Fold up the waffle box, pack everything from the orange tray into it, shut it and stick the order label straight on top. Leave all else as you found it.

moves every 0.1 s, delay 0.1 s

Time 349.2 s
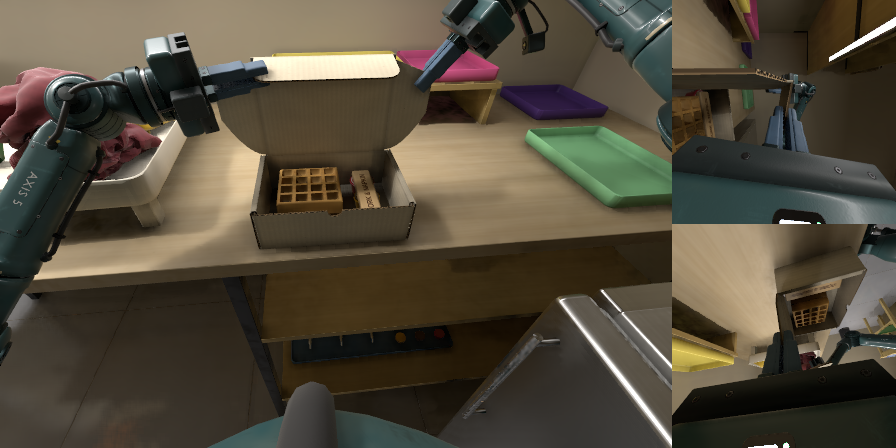C542 R533541376439579498505501400002e583525309 L476531361592493539502402478010e398577284 E496542

L497494499484500498500
L497494498484500499503
L497494498483500499500
L496494498484500498500
L492494498485500498500
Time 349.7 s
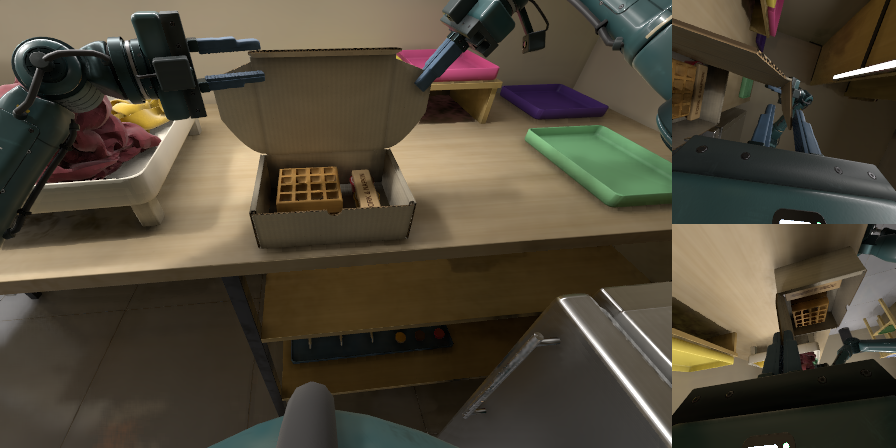C542 R533540376439579498505501400002e583524309 L475527360592504540499401513026e392566285 E496542

L489493497486500499500
L487493496487500499500
L487494496488500499500
L487494496488500499500
L488494496488500499500
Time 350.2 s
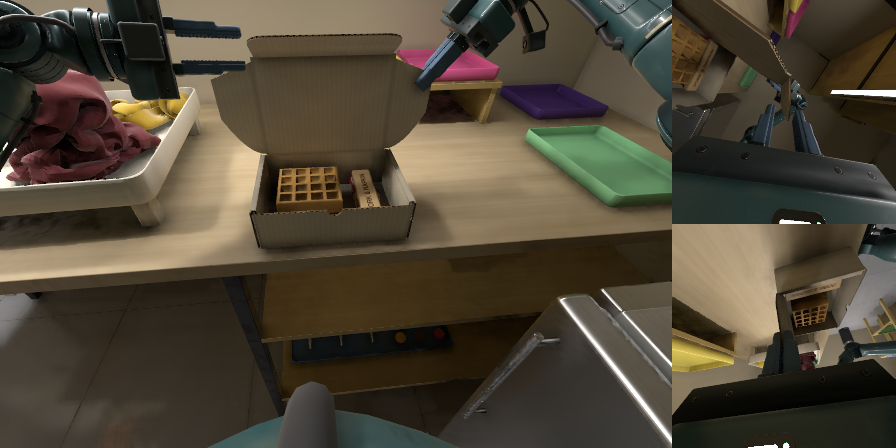C542 R533540376439579498505501400002e583524309 L468523358592512538496407538026e388560284 E496542

L492495498493500499500
hold
hold
L501500500
hold
hold
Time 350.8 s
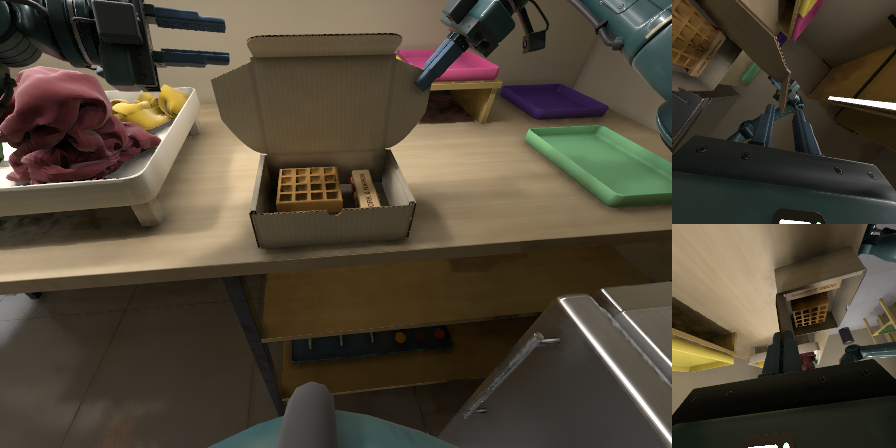C542 R533540376439579498505501400002e583524309 L466522357592514537496411546026e387559283 E496542

L495501502493498502500
L491501503487496504500
L489501504485495505500
L489502504485495505500
L489502504485495505500
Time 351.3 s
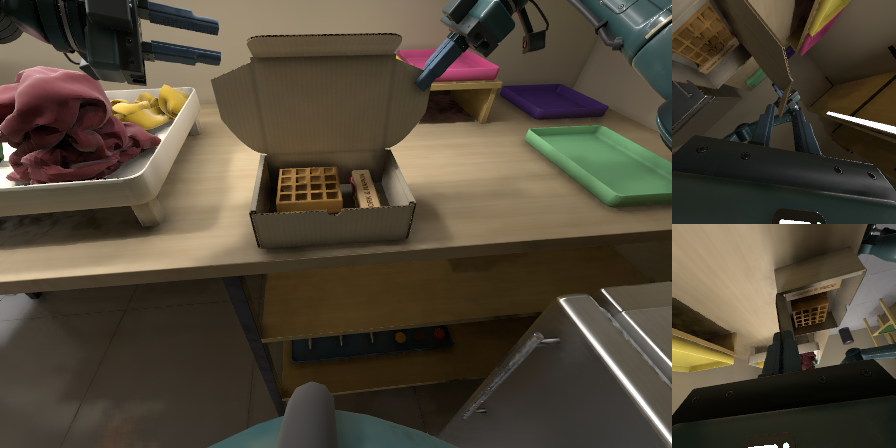C542 R533540376439579498505501400002e583524309 L462522359588528538498423563026e386552284 E496542

L490502503485495505500
L490501504485495505500
L490501504485495505500
L489501504485495505500
L490501504485495505500
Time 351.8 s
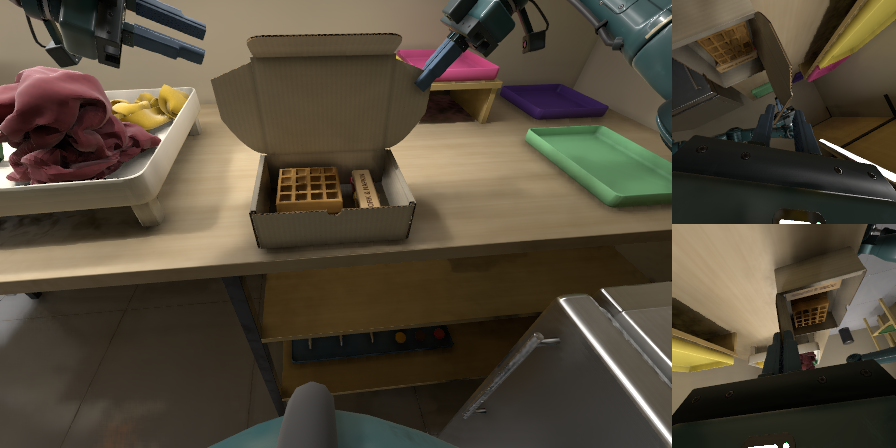C542 R533540376439579498505501400002e583524309 L456523361581547535497444582026e388542286 E496542

L493503504486495505500
L496506504486495506500
L498507504486495506500
L499507504486495505500
L498507505486495505500
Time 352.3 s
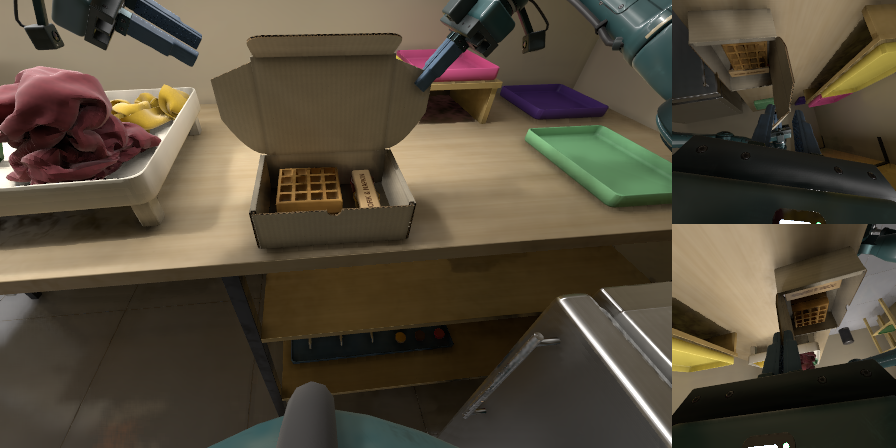C542 R533540376439579498505501400002e583524309 L454526363573562528494465593026e392536290 E496542

L498506505486495505500
L498506505486495505500
L498507505486495505500
L498507505486495505500
L498506504487495505500
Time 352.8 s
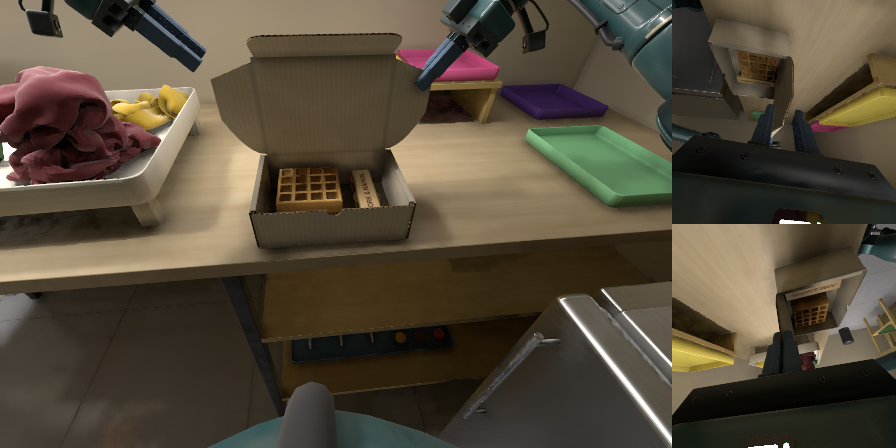C542 R533540376439579498505501400002e583524309 L452530366564576515486493599026e402528296 E496542

L498504502492497504500
L499501501
hold
hold
L503505503501504500500
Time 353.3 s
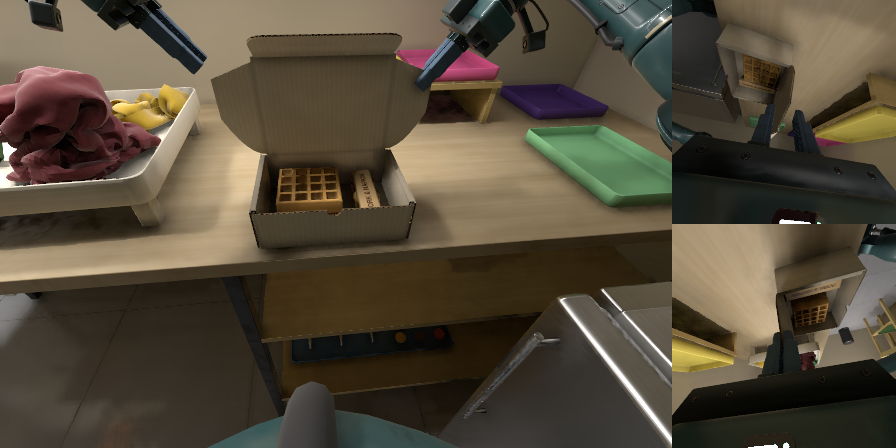C542 R533540376439579498505501400002e583524309 L452531367561579511483499599026e406525297 E496542

L506511506501507500500
L509515506501505500500
L510515503
L511514502
L511513502
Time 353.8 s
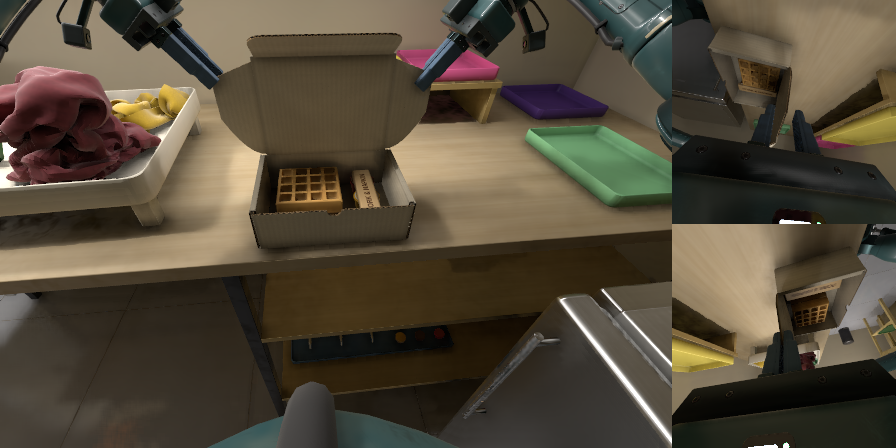C542 R533540376439579498505501400002e583524309 L456538369561579508490498599026e408529299 E496542

L508509501
hold
hold
hold
L500499500500501500474
hold
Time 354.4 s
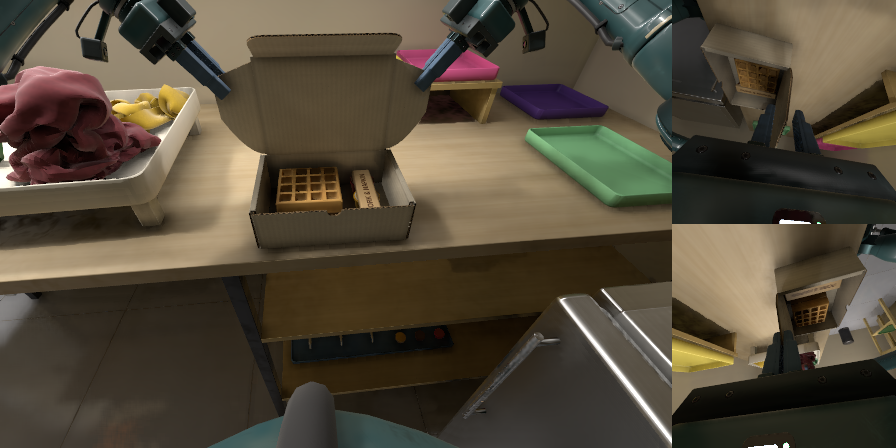C542 R533540376439579498505501400002e583524309 L458540369561579508490498599026e408530300 E496542

L500500499
hold
hold
L500500500
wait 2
R500500498500508500500 L500500499499492500500
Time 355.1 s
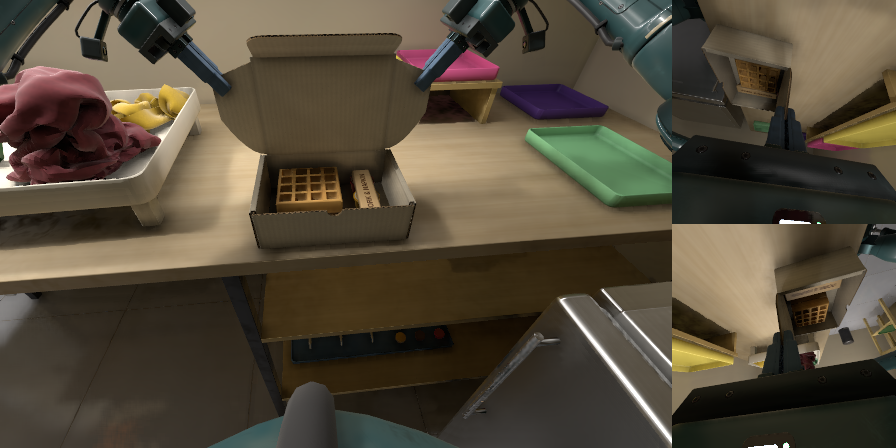C542 R533540376439579498505501400002e583524309 L458540369561579507491498600002e408530300 E496542

R500500495500515501500e532503487 L501500497499485500500
R500500493501517501500 L502500495500483500500
R500500494500516501500 L502500494500483499500
R499500494500516501500 L502501494499483499500
R498500494500516501500 L502500494499484500500
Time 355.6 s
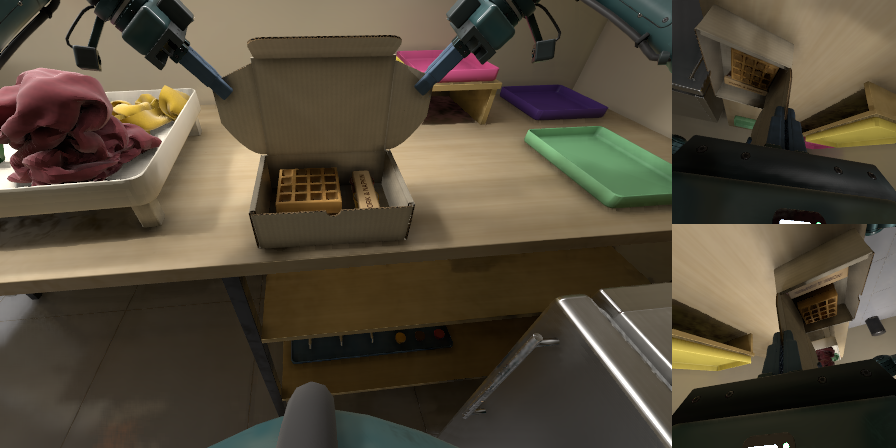C542 R533541373440579514479502402002e598526302 L459540367558578523464498593002e398534294 E496542

R498500494500516501500 L503500495499484500500
R498500495499516500500 L503500495499483500500
R497500495499516500500 L504500495499483500500
R497500495500516500500 L504500495499484500500
R497500495500516500500 L504500496500484500500
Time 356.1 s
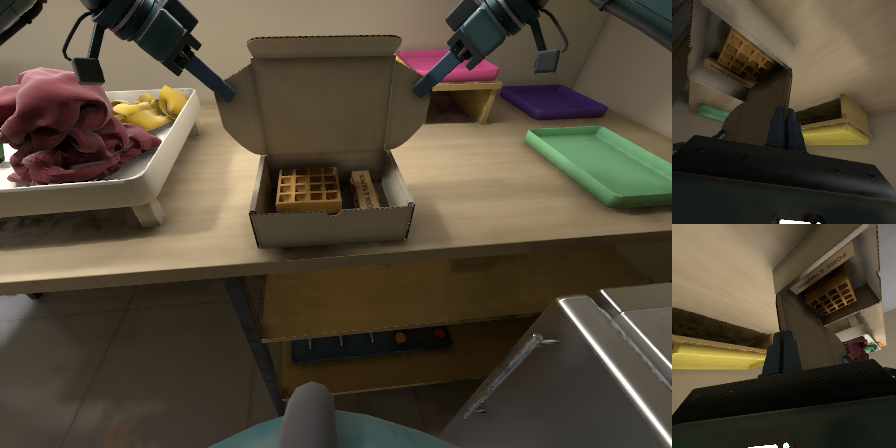C542 R532541370446578530452501412002e603526297 L461540364549578539439499580002e393533291 E496542

R497500495500516500500 L505500496499484500500
R496500495499516500500 L505500496499484500500
R496500496499514500500 L505500496499485500500
R498500497500509500500 L503500498499491500500
R499500499
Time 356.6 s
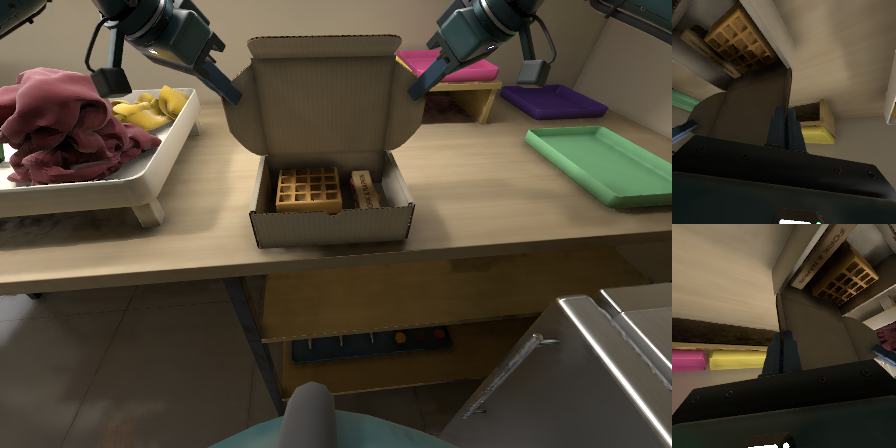C542 R530541368458578546427501431002e606522294 L463540362535578552417499556002e393531290 E496542

L500500500
L500500500500500500500
hold
R499500500500501500500 L500500499500498500500
R498500499500507500500 L502500498500493500500
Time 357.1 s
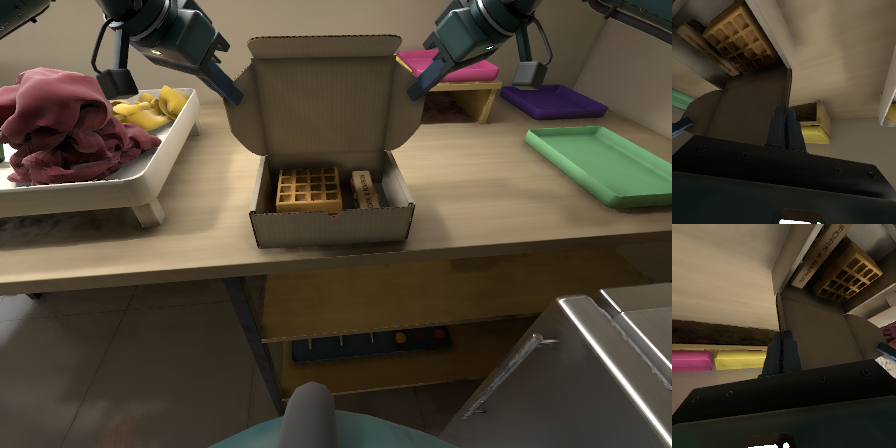C542 R530541367458578546426501432002e606522294 L463541362534578553417499555002e393530290 E496542

R496500497500513500500 L504500498500487500500
R495500497500516500500e495489499 L505500497500484499500e506489502
R495500497500516500500 L506500498500484499500
R495500497500516500500 L506500498499484500500
R495500498499516500500 L506500499499484500500
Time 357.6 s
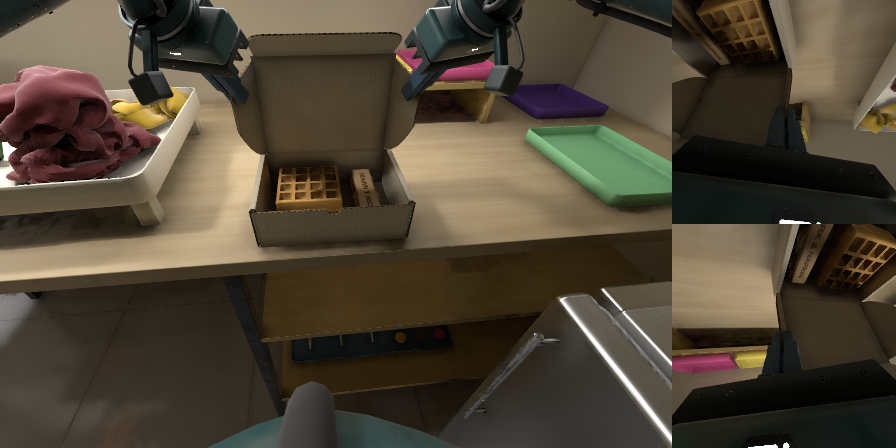C542 R527540366473578556410501456002e603517295 L466540361518578560405500530002e396525291 E496542

R495500497500516501500 L506500499500484499500
R495500497500515500500 L506500499500484499500
R494500498500516500500 L506500499500483500500
R494500499499516500500 L506500499500484500500
R494500500499516500500 L506500500500484499500
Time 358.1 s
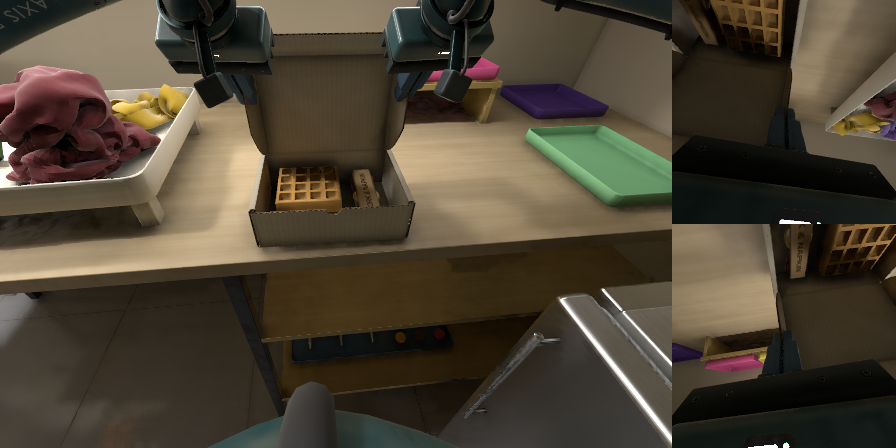C542 R524540365489578562402500482002e597513297 L469540360501578563400500501002e403521295 E496542

R494499500500515501500 L505500501500485499500
R496500499500509500500 L503501500500491500500
R499500500 L501501500500497500500
R500499500500500500500
hold
hold
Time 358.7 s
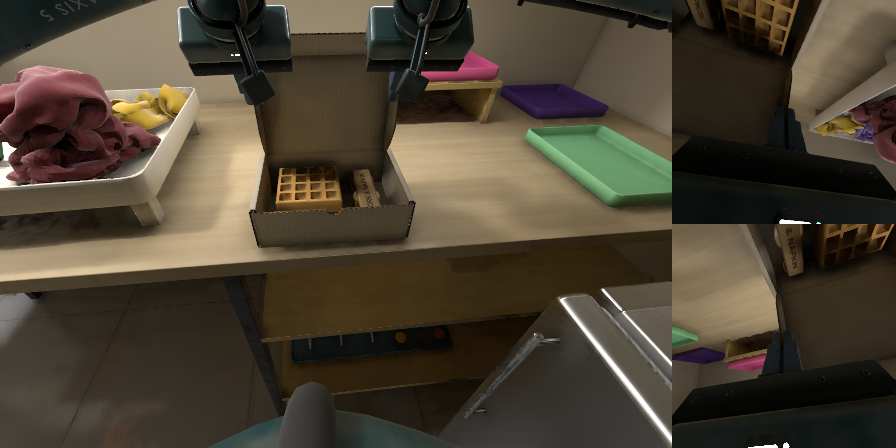C542 R522540365499578563400500499002e591509299 L471540361491578562401500484002e410519298 E496542

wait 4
R501501495504500501500 L501503496504500500500
R501503491508500501500e510498494 L501504492508500501500
R500503490510500501500 L501505490510500501500
R500504491509500501500 L501505490509500500500
R500505491509500501500 L501506491509500501500
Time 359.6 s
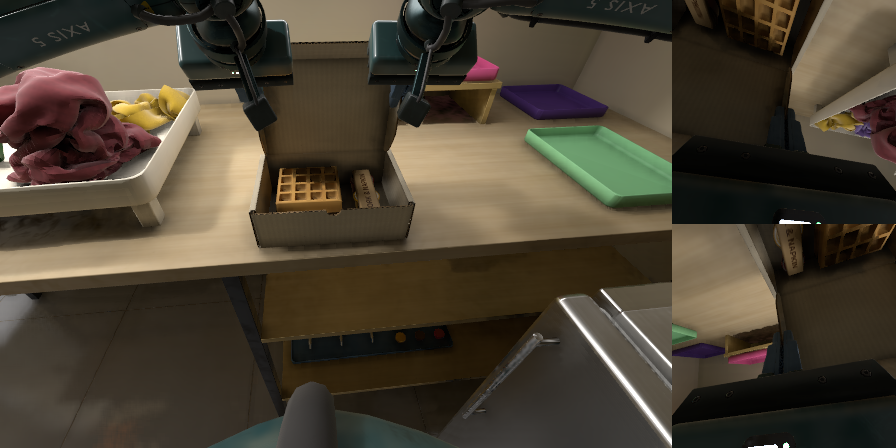C542 R523542362498571571400499499002e594510298 L471541358490571570401501484002e407520297 E496542

R501506491509500501500 L501506491509500501500
R500506491509500501500 L501507491509500501500
R500506491509500501500 L501507492509500501500
R500506491509500501500 L501507492510500501500
R500506492509500501500 L501507492510500501500
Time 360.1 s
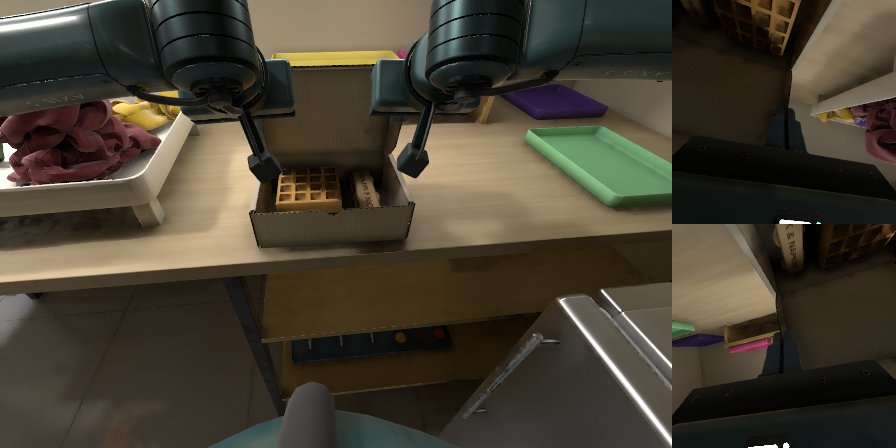C542 R523545357497555583400497499002e599513296 L471545353489555583401503485002e404523296 E496542

R501507492509500501500 L501508492510500501500
R501507493508500501500 L501508493509500500500
R501504496505500500500 L500505495505500500500
R500501498 L500502498
hold
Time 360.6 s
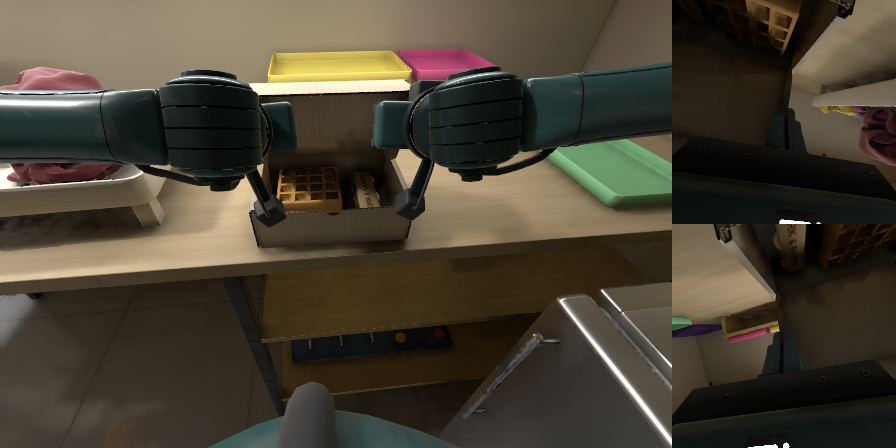C542 R523548353497542591400497498002e599516297 L472548349488542590401504486002e403525296 E496542

R500500500 L500501500
R500501500500500500500 L500502500501500500500
R500503498504500501500e499500500 L500504497504500500500
R500506495507500501500 L500507495508500501500e501502501
R500508494509500501500 L500509494509500501500e503497501
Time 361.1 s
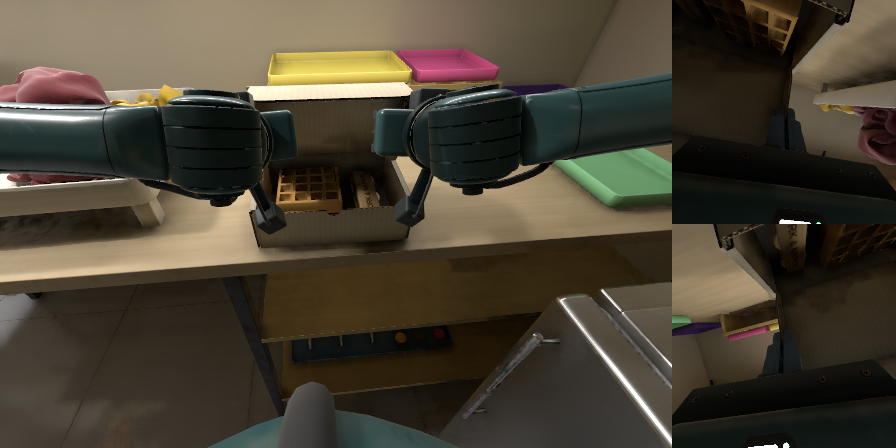C542 R524549353496538592400496498002e599516297 L472549348488538592401504486002e403525296 E496542

R501508494509500501500 L501509494509499501500e506493502
R500509494509500501500 L501509494509499501500e508491502
R500509494509500501500 L501510494509500501500e510491502
R499508494508500501500e489493505 L500510494509500501500e511491503
R497508495507500501500e472459500 L501509495508500500500e512492504
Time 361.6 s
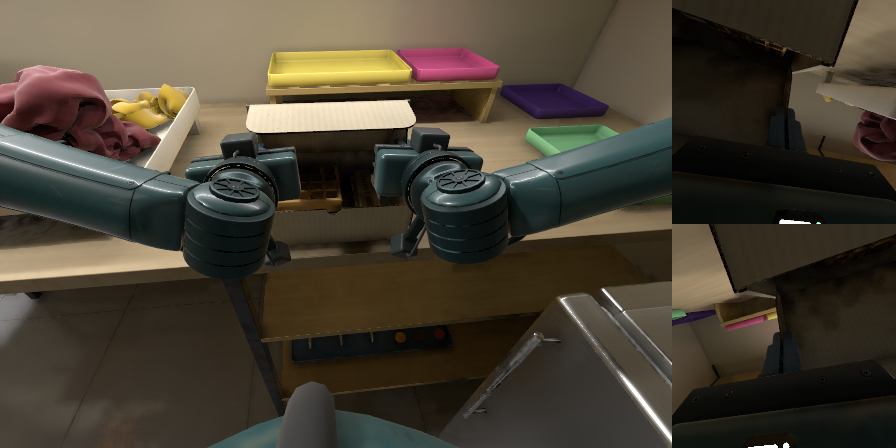C542 R524554349496518598400495497002e596519300 L472554345488518598401505487002e407521297 E496542

R499505497505500500500e469452496 L501506496505500500500
R501502499 L501503498
R501500500
hold
hold
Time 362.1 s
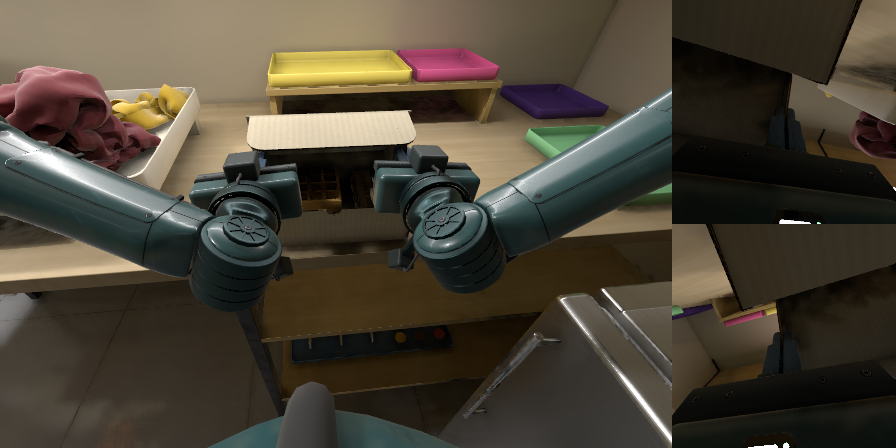C542 R524555348496514599400495497002e588507299 L472555344487513598401505487002e410520298 E496542

R500500500499500500518
Re499496499
hold
R500500500500500500500
hold
hold
